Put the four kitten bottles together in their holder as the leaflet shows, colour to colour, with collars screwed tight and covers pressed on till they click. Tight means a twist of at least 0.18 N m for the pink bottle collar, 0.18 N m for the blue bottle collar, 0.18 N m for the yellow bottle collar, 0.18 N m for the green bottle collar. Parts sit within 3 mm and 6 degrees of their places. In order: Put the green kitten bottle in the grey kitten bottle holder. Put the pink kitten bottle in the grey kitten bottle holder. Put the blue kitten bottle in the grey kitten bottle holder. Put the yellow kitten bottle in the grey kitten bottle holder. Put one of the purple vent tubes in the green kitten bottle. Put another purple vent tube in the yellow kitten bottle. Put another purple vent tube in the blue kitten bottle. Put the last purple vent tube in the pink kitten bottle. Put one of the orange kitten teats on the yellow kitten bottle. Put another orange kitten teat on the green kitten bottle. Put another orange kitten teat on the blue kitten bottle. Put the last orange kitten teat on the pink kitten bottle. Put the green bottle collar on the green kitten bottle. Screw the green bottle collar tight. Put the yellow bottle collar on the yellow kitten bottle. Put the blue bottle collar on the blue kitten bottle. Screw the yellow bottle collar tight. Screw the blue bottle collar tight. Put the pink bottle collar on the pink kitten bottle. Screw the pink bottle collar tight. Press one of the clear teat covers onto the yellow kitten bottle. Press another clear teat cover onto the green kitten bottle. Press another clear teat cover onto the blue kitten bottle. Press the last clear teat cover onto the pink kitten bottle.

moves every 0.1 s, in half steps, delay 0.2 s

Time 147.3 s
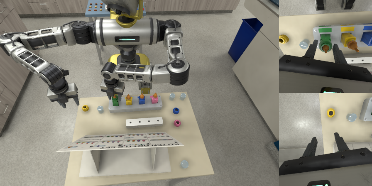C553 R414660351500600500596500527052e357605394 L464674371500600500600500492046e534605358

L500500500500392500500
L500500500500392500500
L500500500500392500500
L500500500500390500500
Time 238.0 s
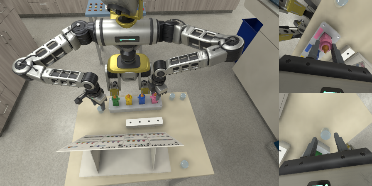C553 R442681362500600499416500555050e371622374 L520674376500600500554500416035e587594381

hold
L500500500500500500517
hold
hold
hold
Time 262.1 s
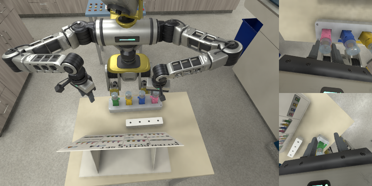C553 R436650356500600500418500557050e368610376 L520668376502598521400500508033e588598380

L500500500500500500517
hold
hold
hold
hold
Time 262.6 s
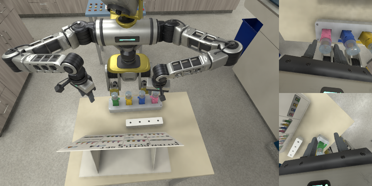C553 R436650356500600500418500557050e368610376 L520668377502598521400500508050e588598380

L500492500
L502480498
L513466481496500500500
L528456463492500500500
L558452459488500501500
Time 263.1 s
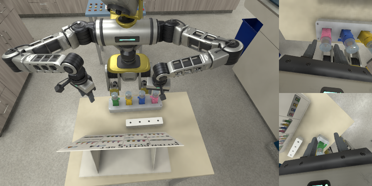C553 R436650356500600500418500557050e368610376 L520665376502598520400500508050e588598380

L589456468482500501500
L603462481478500501500
L600468491480500501500
L580474494486500501500
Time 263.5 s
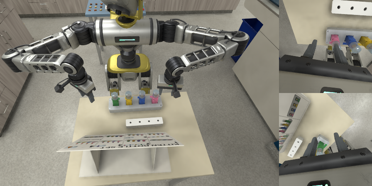C553 R436650356500600500418500557050e368610376 L535656368501600510400500508050e597595392

L558480493492500500500
L532488494
hold
hold
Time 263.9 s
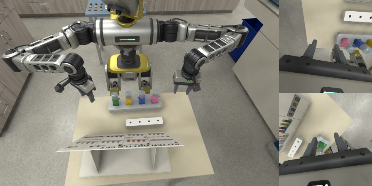C553 R436650356500600500418500557050e368610376 L550650367499600500400499507050e606599411

hold
hold
hold
hold
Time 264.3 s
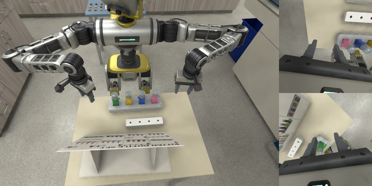C553 R436650356500600500418500557050e368610376 L551650367500600501400500508050e607599412

hold
hold
hold
hold
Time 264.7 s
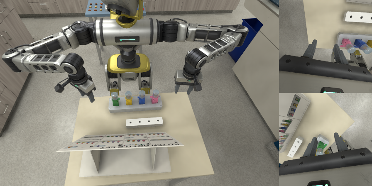C553 R436650356500600500418500557050e368610376 L551650367500600501400500508050e607599412

hold
hold
hold
hold
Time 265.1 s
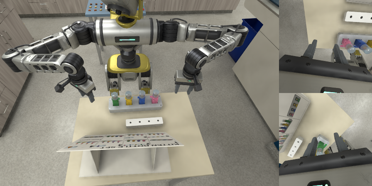C553 R436650356500600500418500557050e368610376 L551650367500600501400500508050e607599412

done
